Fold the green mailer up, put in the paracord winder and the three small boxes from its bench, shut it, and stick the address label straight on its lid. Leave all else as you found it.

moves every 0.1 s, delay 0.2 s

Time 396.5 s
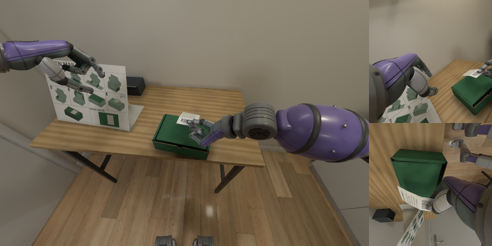C550 R505586320421512561489594467000t515540624i517550625m506545563r490543555e610549268 L440545324538590522456539419022t515479624i515428625m507456575r490460566e374527231 E500550

R500503500 L516509506500513506500
R500503501 L515508506500513507500
R500503500 L516509506499513507500
R500504500 L516509506499513506500
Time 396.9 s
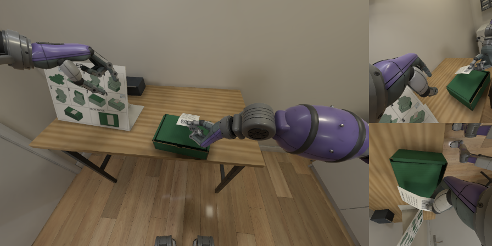C550 R505587320421512560489593466000t515540624i517550625m506545563r490543555e610550268 L447549326533593516439534429022t515479624i515428625m507456575r490460566e376535243 E500550

R500504500 L516509506500513506500
R500503501 L516508506500512506500
R500503500 L517508506500512507500
R500503500 L517508506500513507500
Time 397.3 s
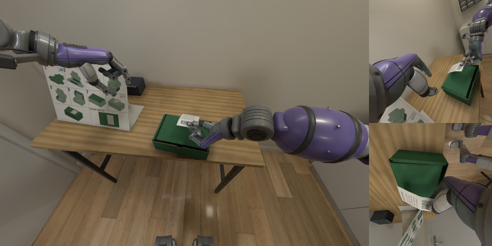C550 R504589320421512560489593466000t515540624i517550625m506545563r490543555e610550268 L453553328527596509423527442022t515479624i515428625m507456575r490460566e381541255 E500550

R500503500 L516508506500513506500
R500503500 L516509505500513506500
R500503500 L517509505500513506500
R500503501500499500500 L517509506500513507500
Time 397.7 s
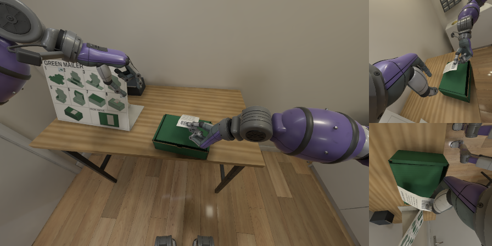C550 R504590321421512560489593466000t515540624i517550625m506545563r490543555e609551268 L459556331519598505412519457022t515479624i515428625m507456575r490460566e388544267 E500550

R500503501 L517509506500513507500
R500503501 L517509506500513507500
R500503500 L517509505500513506500e519496520
R500503500 L517510505500512506500
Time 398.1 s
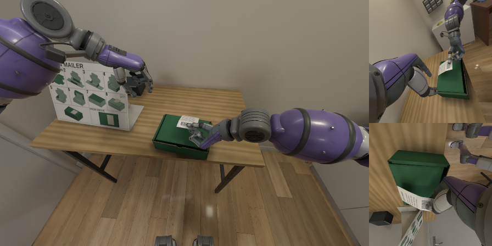C550 R504591321420512559489593466000t515540624i517550625m506545563r490543555e609551268 L466560333510599502404510475022t515479624i515428625m507456575r490460566e396545276 E500550

R500503500 L517512504500509504500
L517515503500506501500
R499502500 L517517503500505500500
R499502500 L518517503500505500500
